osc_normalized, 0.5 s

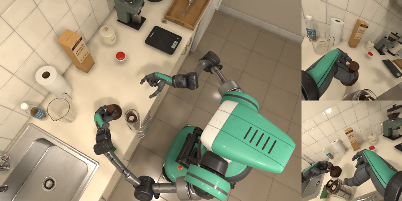R 498 -44 282, 43 75 -51, 87 -49 0, 47, tips 15 4 124, 15 89 125, 6 44 74, -10 40 66, -22 39 60. L 619 115 214, -6 -83 -55, -100 3 6, 17, tips 15 -24 124, 16 -68 125, 6 -45 63, -10 -43 56, -22 -42 51. Camera 315 272 1156, 15 -29 -94, -88 -47 1

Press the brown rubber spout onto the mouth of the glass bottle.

[0.000, 0.000, 0.000, 0.000, 0.000, 0.000, 0.02, 0.000, 0.000, 0.000, 0.000, 0.000, 0.000, 0.000, 0.000, 0.000, 0.000, 0.000, 0.000, 0.000, 0.000, 0.000, -0.280, -0.034, 0.492, 0.005, 0.136, 0.341, 0.97, 0.000, 0.000, 0.000, 0.000, 0.000, 0.000, 0.000, 0.000, 0.000, 0.000, 0.000, 0.000, 0.000, 0.000, 0.000]
